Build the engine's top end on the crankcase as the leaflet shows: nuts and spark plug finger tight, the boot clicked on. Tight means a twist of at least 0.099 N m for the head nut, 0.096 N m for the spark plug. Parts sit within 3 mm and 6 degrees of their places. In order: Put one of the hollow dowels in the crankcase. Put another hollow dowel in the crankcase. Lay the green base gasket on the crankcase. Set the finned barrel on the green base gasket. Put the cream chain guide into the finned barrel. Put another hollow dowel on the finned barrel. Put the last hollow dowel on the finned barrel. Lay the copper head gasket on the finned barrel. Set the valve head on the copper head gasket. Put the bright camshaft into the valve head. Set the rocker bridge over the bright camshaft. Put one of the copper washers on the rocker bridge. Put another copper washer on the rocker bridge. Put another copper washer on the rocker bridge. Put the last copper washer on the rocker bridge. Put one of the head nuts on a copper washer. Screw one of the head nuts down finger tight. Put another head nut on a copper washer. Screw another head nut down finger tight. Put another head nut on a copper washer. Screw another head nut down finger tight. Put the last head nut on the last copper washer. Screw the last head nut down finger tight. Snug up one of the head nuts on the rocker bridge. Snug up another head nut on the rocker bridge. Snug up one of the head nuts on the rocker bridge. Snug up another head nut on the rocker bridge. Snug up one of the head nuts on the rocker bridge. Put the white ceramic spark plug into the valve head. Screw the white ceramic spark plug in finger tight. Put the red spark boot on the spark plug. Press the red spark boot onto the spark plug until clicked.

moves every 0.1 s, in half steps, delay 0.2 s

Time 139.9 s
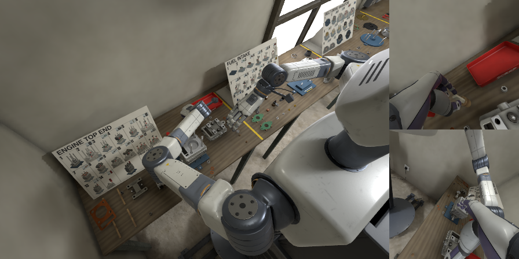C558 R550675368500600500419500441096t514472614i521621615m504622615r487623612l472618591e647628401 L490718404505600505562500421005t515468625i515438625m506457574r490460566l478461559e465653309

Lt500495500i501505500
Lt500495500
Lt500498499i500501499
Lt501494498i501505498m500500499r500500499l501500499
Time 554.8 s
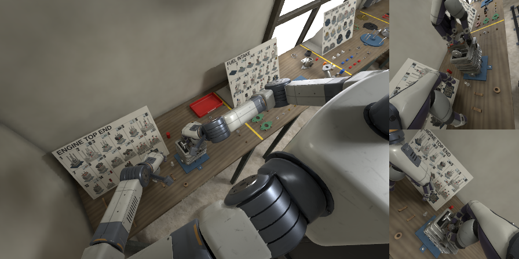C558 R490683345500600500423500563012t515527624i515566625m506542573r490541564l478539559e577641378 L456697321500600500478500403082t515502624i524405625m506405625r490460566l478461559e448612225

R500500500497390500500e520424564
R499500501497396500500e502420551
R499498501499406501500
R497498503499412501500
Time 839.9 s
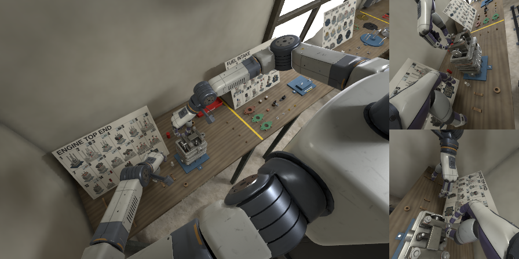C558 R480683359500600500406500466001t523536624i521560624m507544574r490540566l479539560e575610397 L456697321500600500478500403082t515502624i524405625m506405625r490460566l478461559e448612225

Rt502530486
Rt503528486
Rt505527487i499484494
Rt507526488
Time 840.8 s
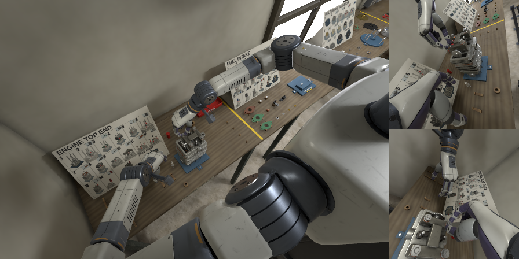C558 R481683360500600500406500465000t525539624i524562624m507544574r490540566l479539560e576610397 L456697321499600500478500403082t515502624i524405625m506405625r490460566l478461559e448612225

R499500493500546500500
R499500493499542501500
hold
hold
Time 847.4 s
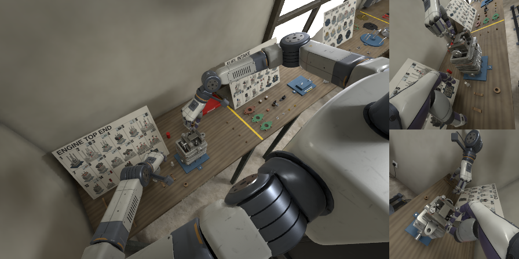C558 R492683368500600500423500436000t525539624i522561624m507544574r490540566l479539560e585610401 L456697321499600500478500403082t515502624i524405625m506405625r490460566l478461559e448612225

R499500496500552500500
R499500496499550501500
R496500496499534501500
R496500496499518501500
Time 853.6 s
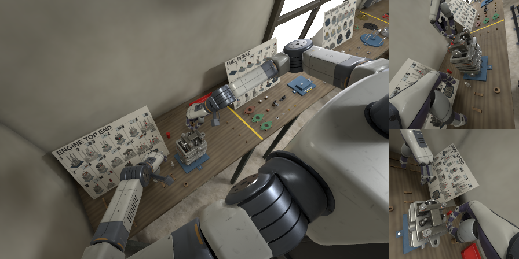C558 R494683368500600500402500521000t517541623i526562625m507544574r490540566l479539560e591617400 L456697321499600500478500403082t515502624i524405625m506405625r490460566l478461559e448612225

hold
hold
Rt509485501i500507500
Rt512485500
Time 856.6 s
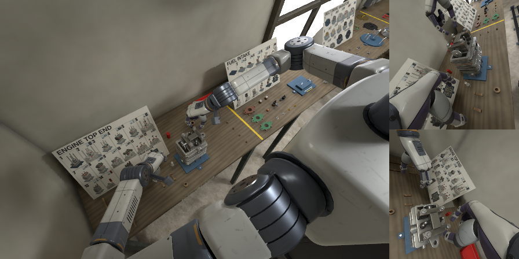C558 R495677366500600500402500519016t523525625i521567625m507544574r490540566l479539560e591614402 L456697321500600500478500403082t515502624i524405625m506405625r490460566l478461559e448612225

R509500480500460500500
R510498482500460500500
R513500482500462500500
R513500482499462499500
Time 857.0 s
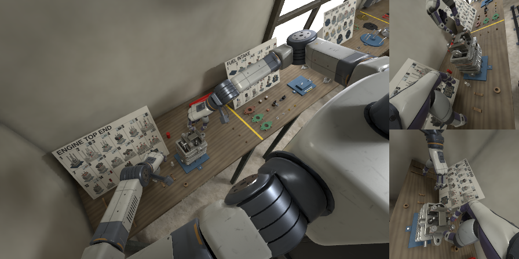C558 R497677362500600501400500494016t523525625i521567625m507544574r490540566l479539560e591609403 L456697321499600500478500403082t515502624i524405625m506405625r490460566l478461559e448612225

R512502480499462499500
R510500482500462500500
R509500483499464501500
R507508485499468501500e486480500
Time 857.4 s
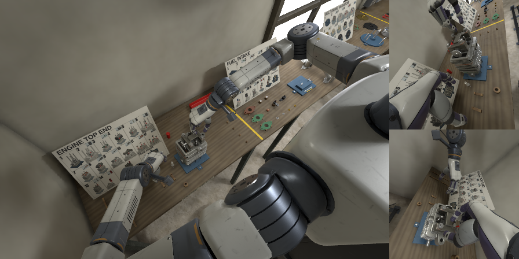C558 R499678358500600501406500466016t523525625i521567625m507544574r490540566l479539560e591604404 L456697321500600500478500403082t515502624i524405625m506405625r490460566l478461559e448612225

R506516486499472499500
R503524492500482500500
R503526497
R503522500500498500500
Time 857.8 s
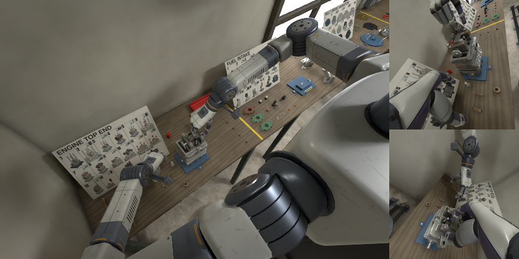C558 R501679355500600500415500448016t523525625i521567625m507544574r490540566l479539560e588600405 L456697321499600500478500403082t515502624i524405625m506405625r490460566l478461559e448612225

R503514500
R500508500
hold
hold
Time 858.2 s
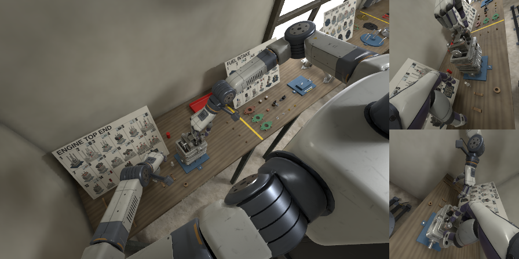C558 R501683355500600500416500446016t523525625i521567625m507544574r490540566l479539560e588602404 L456697321500600500478500403082t515502624i524405625m506405625r490460566l478461559e448612225

hold
R501500499
hold
R501500499
hold
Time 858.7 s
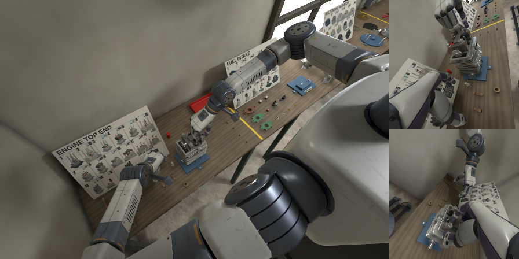C558 R501683355500600500416500446016t523525625i521567625m507544574r490540566l479539560e587603404 L456697321500600500478500403082t515502624i524405625m506405625r490460566l478461559e448612225

hold
Rt500519498i501493500
Rt501524495i501486496
Rt501524494i500486496
R499498499t502526490i499486495
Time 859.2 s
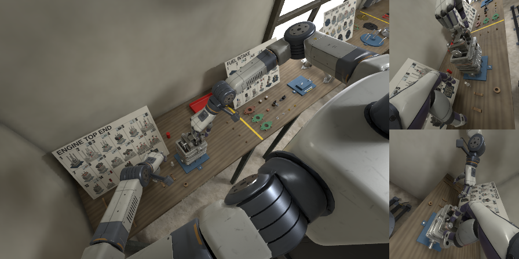C558 R501683355500600500416500446015t523526625i521567625m507544574r490540566l479539560e587603404 L456697321500600500478500403082t515502624i524405625m506405625r490460566l478461559e448612225

Rt502530486
Rt504529486i499486494
Rt506527487
Ri498484493
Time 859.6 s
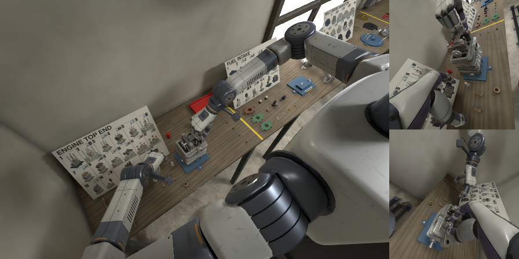C558 R502684355500600500416500446000t523539624i522562625m507544574r490540566l479539560e588603404 L456697321499600500478500403082t515502624i524405625m506405625r490460566l478461559e448612225

Rt506526487
hold
hold
R496498496500516500500
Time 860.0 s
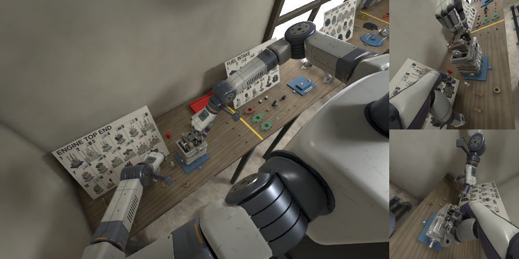C558 R502684356500600500416500446000t524540624i522562624m507544574r490540566l479539560e588603404 L456697321499600500478500403082t515502624i524405625m506405625r490460566l478461559e448612225

R499498496500532500500
R499498496499542501500
R499498496499542501500
R496498496499530501500
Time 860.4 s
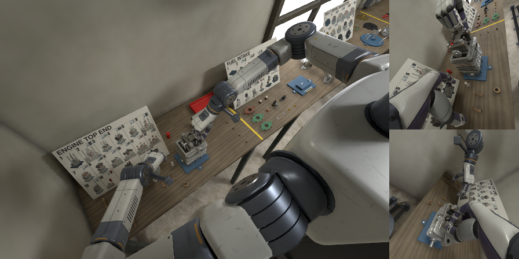C558 R502684356501600501413501450000t525540624i521562624m507544574r490540566l479539560e589603404 L456697321499600500478500403082t515502624i524405625m506405625r490460566l478461559e448612225

hold
hold
hold
hold
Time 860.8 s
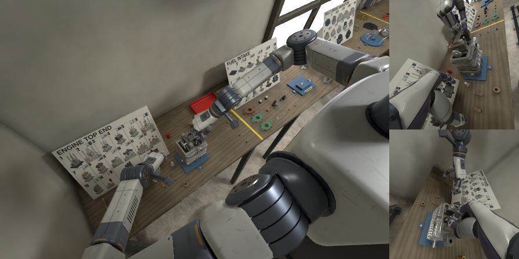C558 R502683354500600499404499471000t530557616i521558623m507544574r490540566l479539560e592609403 L456697321499600500478500403082t515502624i524405625m506405625r490460566l479461559e448612225

Rt501476510i500512503
Rt503475508i500514503
Rt503477506i500514503
Rt503479502i500511501
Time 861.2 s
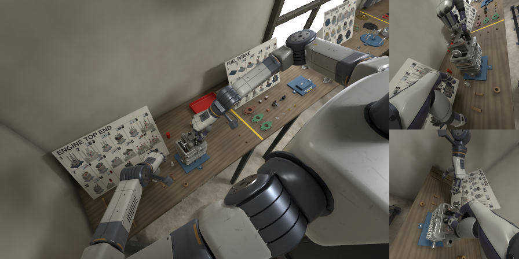C558 R501683355500600500404500471000t531557616i521558623m507544574r490540566l479539560e592609403 L456697321500600500478500403082t515502624i524405625m506405625r490460566l479461559e448612225

Rt501479501i500503500
Rt500483501
Rt498492501i500498500
hold
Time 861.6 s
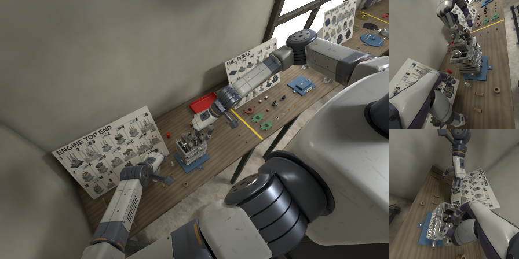C558 R502683355500600500404500472013t535530623i521573626m507544574r490540566l479539560e592609403 L456697321500600500478500403082t515502624i524405625m506405625r490460566l478461559e448612225

hold
Rt488507501i500495500
hold
hold
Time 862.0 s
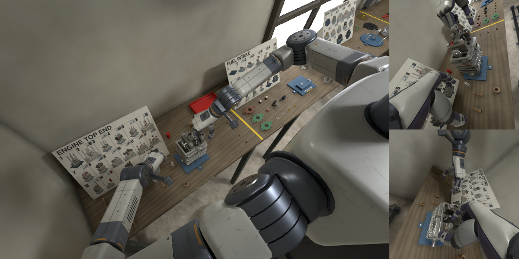C558 R502683355500600500404500472025t534518624i521572626m507544574r490540566l479539560e592609403 L456697321500600500478500403082t515502624i524405625m506405625r490460566l478461559e448612225

Rt498502500
hold
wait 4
R499500501500488500500
R499500501500478500500
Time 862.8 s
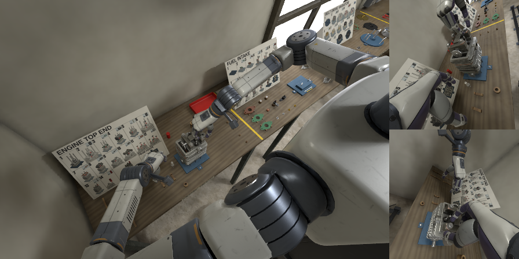C558 R502683355500600500404500472016t523525625i521567626m507544574r490540566l479539560e592609403 L456697321500600500478500403082t515502624i524405625m506405625r490460566l478461559e448612225

R497500503500472500500e476458507
R497502503500472500500
R496500501500482500500
R499498501500492500500
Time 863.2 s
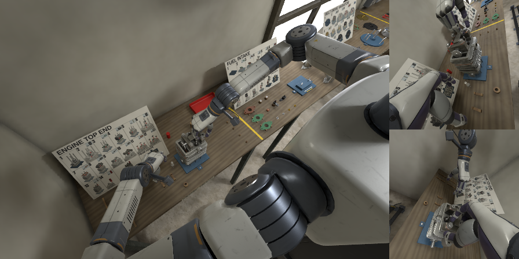C558 R501684355500600500408500461016t523525625i521567626m507544574r490540566l479539560e590605404 L456697321499600500478500403082t515502624i524405625m506405625r490460566l478461559e448612225

R501500499
hold
hold
Rt500517499i501492500
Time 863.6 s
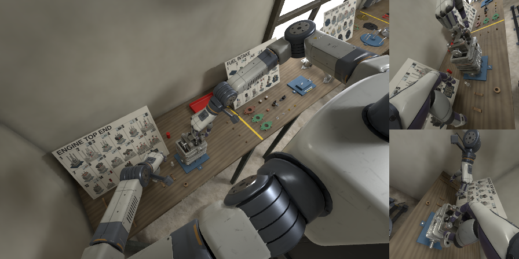C558 R501683355500600500411500453016t523525625i521567626m507544574r490540566l479539560e587602404 L456697321500600500478500403082t515502624i524405625m506405625r490460566l478461559e448613225

Rt501523495i501486496
Rt501524494i500486496
Rt502526490i499486495
Rt502530486i499486494
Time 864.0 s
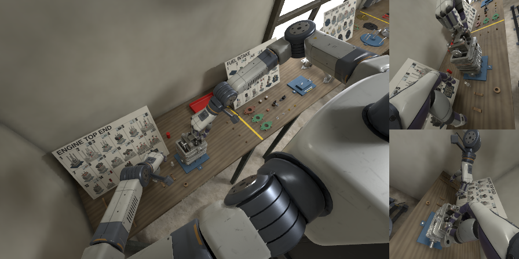C558 R501684356500600500411500454001t523536624i522560625m507544574r490540566l479539560e588602404 L456697321500600500478500403082t515502624i524405625m506405625r490460566l478461559e448613225

hold
Rt504527487
R494498497t506525487i498483493
Rt507525487
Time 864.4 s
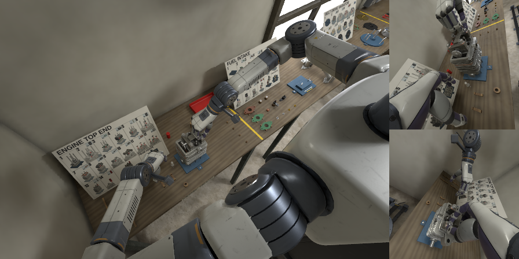C558 R502684356500600500411500454000t523540624i523562625m507544574r490540566l479539560e588602404 L456697321499600500478500403082t515502624i524405625m506405625r490460566l478461559e448613225

hold
hold
R497498494500522500500
R499498496500542500500
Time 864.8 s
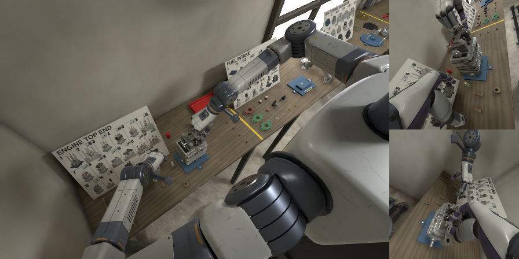C558 R502684356500600500412500453000t525540624i523562625m507544574r490540566l479539560e588602404 L456697321499600500478500403082t515502624i524405625m506405625r490460566l478461559e448613225

R499498496500540500500
hold
hold
R494498497
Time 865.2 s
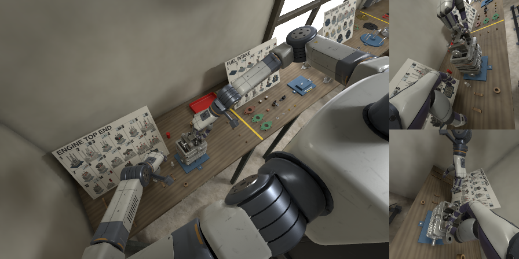C558 R502684356500600500404500471000t523540624i523562625m507544574r490540566l479539560e591607404 L456697321499600500478500403082t515502624i524405625m506405625r490460566l478461559e448613225

hold
R496498496500512500500
R497498497500528500500
R497498494499532501500
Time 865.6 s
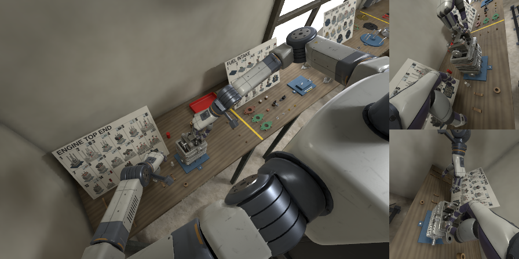C558 R502684356501600500404501472000t524539624i523562625m507544574r490540566l479539560e591607404 L456697321499600500478500403082t515502624i524405625m506405625r490460566l478461559e448613225

R497500494499522501500
Rt506522488
R494498494500502500500t508522488
Rt509522488
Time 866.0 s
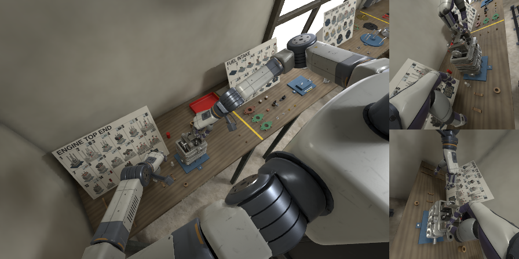C558 R502684356500600500401500488000t524543622i523559624m507544574r490540566l479539560e593612403 L456697321499600500478500403082t515502624i524405625m506405625r490460566l478461559e448613225

Rt508503497i500502499
Rt509486499i499507500
Rt511488498i499507500
Rt508487498i500507499
Rt495491501i500505500
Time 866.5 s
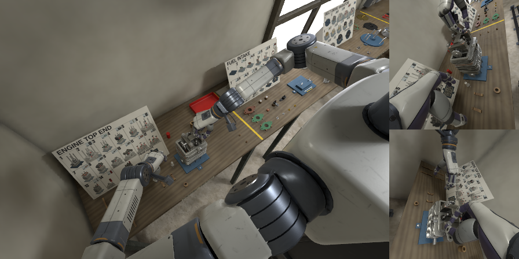C558 R502683356500600500401500488003t531536622i522563624m507544574r490540566l479539560e593613403 L456697321499600500478500403082t515502624i524405625m506405625r490460566l478461559e448613225

Rt490496503i500503501
Rt489499503i499499501
Ri499499501
Rt497500501i499499501
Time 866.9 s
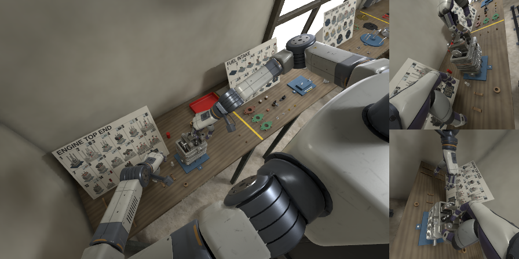C558 R502683356500600500401500488017t527525623i522569624m507544574r490540566l479539560e593613403 L456697321500600500478500403082t515502624i524405625m506405625r490460566l478461559e448613225

hold
hold
hold
hold
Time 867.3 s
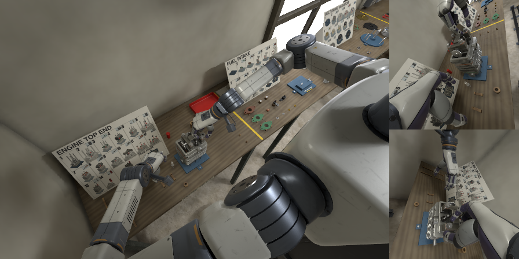C558 R502683356500600500401500488016t523525624i521567625m507544574r490540566l479539560e593613403 L456697321500600500478500403082t515502624i524405625m506405625r490460566l478461559e448613225

Rt499500500
hold
R500494500
R500484500
R497474500500502500500
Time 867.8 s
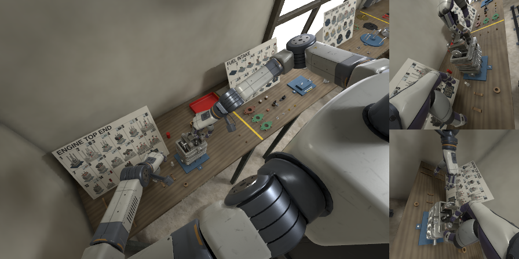C558 R502683356500600500401500488015t522525624i521567625m507544574r490540566l479539560e593613403 L456697321500600500478500403082t515502624i524405625m506405625r490460566l478461559e448613225

R490468496500504500500
R476476484500508500500
R464486471500514500500
R456496462500520500500
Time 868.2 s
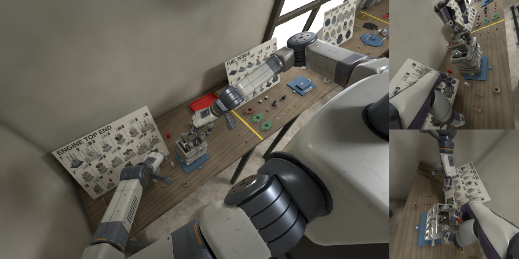C558 R501678355500600500400500490015t522525624i521567625m507544574r490540566l479539560e593611403 L456697321500600500478500403082t515502624i524405625m506405625r490460566l478461559e448613225

R454500461500520500500
R462510469500518500500e454522472
R474520478500512500500
R485526490
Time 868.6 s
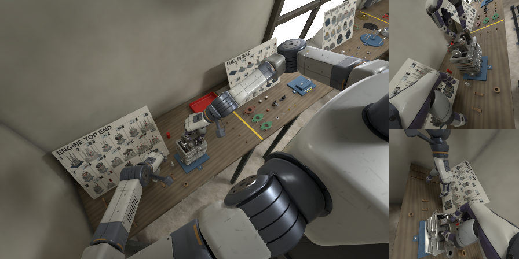C558 R492678349500600500400500502015t522525624i521567625m507544574r490540566l479539560e584615399 L456697321500600500478500403082t515502624i524405625m506405625r490460566l478461559e448613225

R493526496501502501500
R499520501
R501512499
R501508499
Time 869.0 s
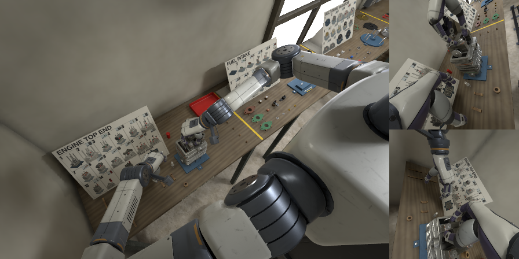C558 R490682347500600500400500506015t522525624i521567625m507544574r490540566l479539560e579618396 L456697321500600500478500403082t515502624i524405625m506405625r490460566l478461559e448612225

hold
hold
hold
Rt500506500i500493500
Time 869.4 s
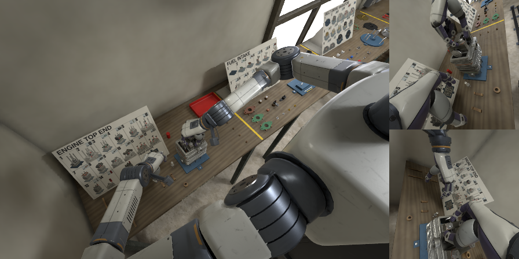C558 R490684347500600500400500506015t522525624i521567625m507544574r490540566l479539560e580620395 L456697321500600500478500403082t515502624i524405625m506405625r490460566l478461559e448612225

Rt501521497i500486496
Rt501522496i500486496
Rt502521495i500486495
Rt502526490i500487494
Rt502530486
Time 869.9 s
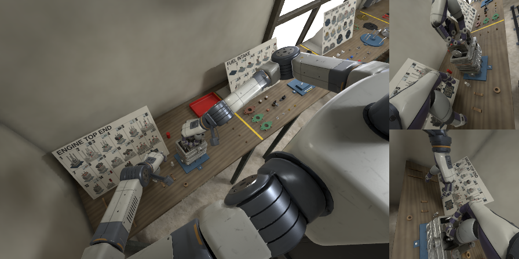C558 R490684347500600500400500506001t523536624i521559624m507544574r490540566l479539560e580620395 L456697321500600500478500403082t515502624i524405625m506405625r490460566l478461559e448612225

Rt503529486
Rt504527487i498485494
Rt505526488i497483494
Rt506525488
